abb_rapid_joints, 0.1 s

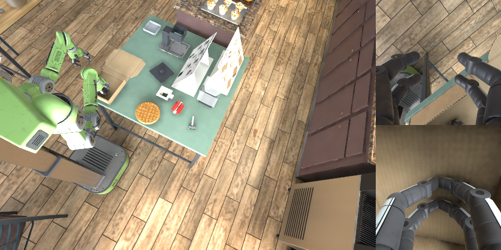R joints -35 -11 50 62 138 112 -4, 468 42 777, 20 1 -98, -98 -3 -21, 0, tips 19 -4 146, 18 5 145, -18 5 146, -18 -5 146. L joints 9 -2 52 61 135 128 -94, 561 267 847, 15 1 -99, 75 -65 11, 51, tips 18 34 147, 18 -33 147, -18 -33 147, -18 33 147. Torso joints 684. Base. Camera -22 -723 2064, 38 7 -92, 43 -89 11
T_ROB_R: MoveAbsJ [-35.1,-10.6,49.9,62.4,137.5,111.5,-3.8], vmax, fine, tool0;
T_ROB_R: g_MoveTo 0.0;
T_ROB_R: Set_thumb [18.6,-4.0,146.0];
T_ROB_R: Set_index [18.4,5.2,145.4];
T_ROB_R: Set_middle [-18.4,4.8,145.7];
T_ROB_R: Set_ring [-18.4,-4.5,146.3];
T_ROB_L: MoveAbsJ [8.6,-1.6,51.7,60.8,135.5,127.6,-94.4], vmax, fine, tool0;
T_ROB_L: g_MoveTo 50.9;
T_ROB_L: Set_thumb [18.4,33.6,146.6];
T_ROB_L: Set_index [18.4,-33.2,146.6];
T_ROB_L: Set_middle [-18.4,-33.4,146.8];
T_ROB_L: Set_ring [-18.4,33.3,146.6];
Set_torso [683.5];
Set_base [0.0,0.0,0.0];

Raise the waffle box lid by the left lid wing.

T_ROB_R: MoveAbsJ [-35.0,-10.3,48.9,62.2,138.2,110.3,-3.1], vmax, fine, tool0;
T_ROB_R: g_MoveTo 0.4;
T_ROB_R: Set_thumb [18.6,21.2,130.1];
T_ROB_R: Set_index [18.4,-29.9,121.2];
T_ROB_R: Set_middle [-18.4,-30.2,121.3];
T_ROB_R: Set_ring [-18.4,31.1,120.5];
T_ROB_L: MoveAbsJ [9.8,4.0,45.9,57.7,140.5,119.1,-95.6], vmax, fine, tool0;
T_ROB_L: g_MoveTo 57.2;
T_ROB_L: Set_thumb [18.4,38.4,146.6];
T_ROB_L: Set_index [18.4,-38.4,146.6];
T_ROB_L: Set_middle [-18.4,-38.6,146.8];
T_ROB_L: Set_ring [-18.4,38.5,146.6];
Set_base [0.0,0.1,0.0];
